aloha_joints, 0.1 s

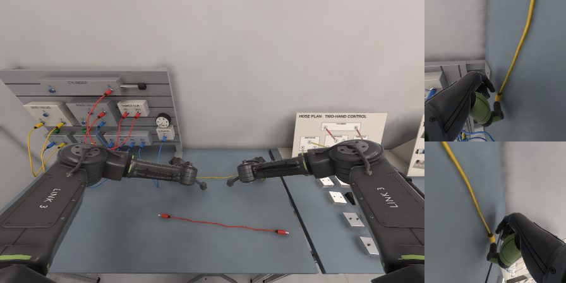R joints 86 26 -124 92 32 -84 71, 547 -251 862, 3 -71 -71, 100 5 0, 13, tips 17 27 107, 17 67 108, 6 43 74, -10 41 65, -21 39 59. L joints 82 22 -120 91 29 -86 67, 549 201 861, 10 70 -71, -99 15 0, 13, tips 18 -27 107, 17 -67 108, 6 -44 74, -10 -40 66, -21 -39 59. Torso joints 462. Base. Head 0 40. Camera 110 0 1440, 76 0 -65, 0 -100 0
[1.436, 0.383, -2.090, 1.594, 0.504, -1.495, 1.176, 0.14, 0.018, -0.027, 0.107, 0.017, -0.067, 0.108, 0.006, -0.044, 0.074, -0.010, -0.040, 0.066, -0.021, -0.039, 0.059, 1.494, 0.453, -2.168, 1.602, 0.563, -1.462, 1.236, 0.13, 0.017, 0.027, 0.107, 0.017, 0.067, 0.108, 0.006, 0.043, 0.074, -0.010, 0.041, 0.065, -0.021, 0.039, 0.059, 0.462, 0.000, 0.000, 0.000, -0.001, 0.700]

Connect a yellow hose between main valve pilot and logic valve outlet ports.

[1.431, 0.381, -2.091, 1.589, 0.499, -1.492, 1.179, 0.13, 0.018, -0.027, 0.106, 0.018, -0.067, 0.108, 0.006, -0.043, 0.074, -0.010, -0.041, 0.066, -0.021, -0.039, 0.059, 1.489, 0.451, -2.169, 1.598, 0.559, -1.459, 1.238, 0.13, 0.017, 0.027, 0.107, 0.017, 0.067, 0.108, 0.006, 0.043, 0.074, -0.010, 0.041, 0.065, -0.021, 0.039, 0.059, 0.462, 0.000, 0.000, 0.000, 0.000, 0.700]
